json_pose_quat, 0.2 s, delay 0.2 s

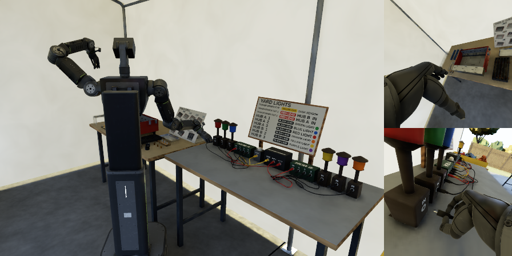R 390 -585 861, 20 -40 -90, -84 -54 6, 3, tips 15 27 91, 17 47 92, 6 38 53, -8 36 47, -18 35 43. L 481 305 1460, 0 0 -100, -100 0 0, 81, tips 13 10 103, 18 -89 104, 3 -90 105, -11 -90 102, -24 -88 86. Base. Camera -1594 -352 1570, 96 -4 -28, -4 -100 0
{"right": {"position": [0.390, -0.585, 0.861], "rotation": [0.133, 0.857, -0.462, 0.186], "gripper": 0.003, "thumb": [0.015, 0.027, 0.091], "index": [0.017, 0.047, 0.092], "middle": [0.006, 0.038, 0.053], "ring": [-0.008, 0.036, 0.047], "little": [-0.018, 0.035, 0.043]}, "left": {"position": [0.481, 0.305, 1.460], "rotation": [0.001, 0.707, -0.707, 0.000], "gripper": 0.081, "thumb": [0.013, 0.010, 0.103], "index": [0.018, -0.089, 0.104], "middle": [0.003, -0.090, 0.105], "ring": [-0.011, -0.090, 0.102], "little": [-0.024, -0.088, 0.086]}, "base": [0.000, 0.000, 0.000]}

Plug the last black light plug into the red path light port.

{"right": {"position": [0.395, -0.593, 0.859], "rotation": [0.132, 0.857, -0.462, 0.186], "gripper": 0.000, "thumb": [0.016, 0.034, 0.088], "index": [0.017, 0.041, 0.088], "ring": [-0.009, 0.036, 0.047]}, "left": {"position": [0.480, 0.305, 1.461]}}
